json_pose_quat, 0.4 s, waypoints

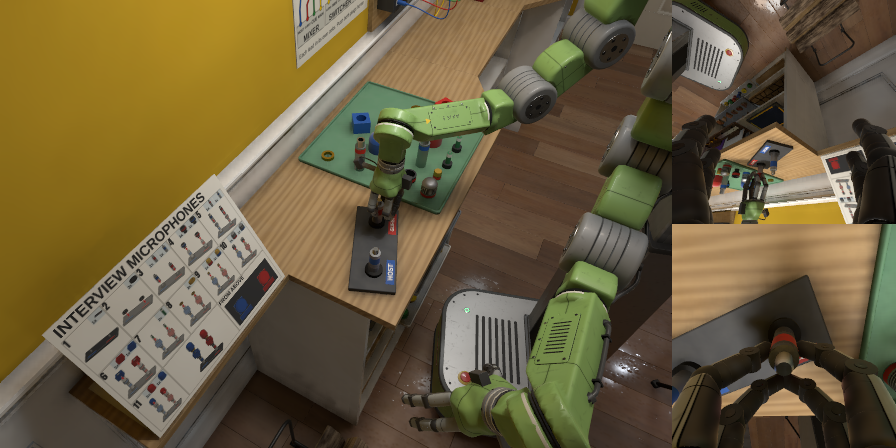R 468 26 72, 0 0 -100, -30 -95 0, 18, tips 18 -17 146, 18 18 146, -18 4 146, -18 -6 146. L 304 503 181, 26 -43 -87, 85 52 0, 126, tips 18 74 147, 18 -74 147, -18 -74 147, -18 74 147. Base. Camera 435 830 946, 12 -64 -76, -98 -20 0
{"right": {"position": [0.468, 0.026, 0.072], "rotation": [0.001, -0.988, 0.154, -0.001], "gripper": 0.018, "thumb": [0.018, -0.017, 0.146], "index": [0.018, 0.018, 0.146], "middle": [-0.018, 0.004, 0.146], "ring": [-0.018, -0.006, 0.146]}, "left": {"position": [0.304, 0.503, 0.181], "rotation": [0.227, 0.471, 0.843, -0.126], "gripper": 0.126, "thumb": [0.018, 0.074, 0.147], "index": [0.018, -0.074, 0.147], "middle": [-0.018, -0.074, 0.147], "ring": [-0.018, 0.074, 0.147]}, "base": [0.000, 0.000, 0.000]}

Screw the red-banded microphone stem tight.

{"right": {"position": [0.471, 0.031, 0.070], "rotation": [0.001, -0.950, 0.311, -0.001], "gripper": 0.004, "thumb": [0.018, 0.001, 0.139], "index": [0.018, -0.007, 0.134], "middle": [-0.018, -0.020, 0.131], "ring": [-0.018, 0.018, 0.132]}, "left": {"position": [0.304, 0.502, 0.181], "rotation": [0.228, 0.477, 0.840, -0.125]}}
